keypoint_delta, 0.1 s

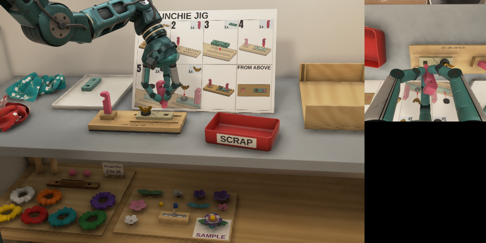R -76 449 1106, 0 100 0, -75 0 66, 10, tips 0 -9 149, 13 7 151, -14 8 151. Camera 541, -3 43 90, 100 6 0

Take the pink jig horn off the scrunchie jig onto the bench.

R500500500493500507508499493t500503499i487497493m516492490
